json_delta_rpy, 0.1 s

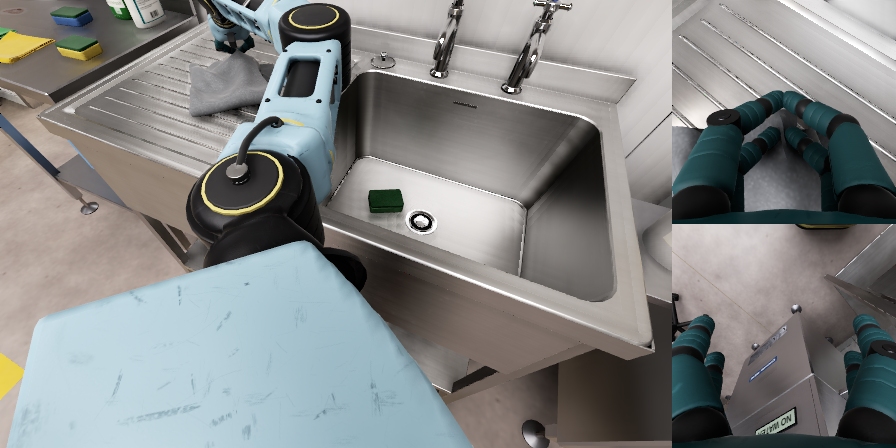R 418 -242 1033, 0 0 -100, 0 100 0, 112, tips 19 -66 131, 19 66 131, -19 66 131, -19 -66 131. L 120 928 963, 9 72 -69, 99 -12 0, 0, tips 19 5 131, 19 -6 132, -19 -11 131, -19 9 132. Camera 77 71 1298, 20 56 -80, 94 -34 0

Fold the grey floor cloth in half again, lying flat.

{"left": {"position": {"x": 3.5, "y": -2.8, "z": -2.8}, "rotation": {"roll": 0.0, "pitch": -0.2, "yaw": -1.8}}}
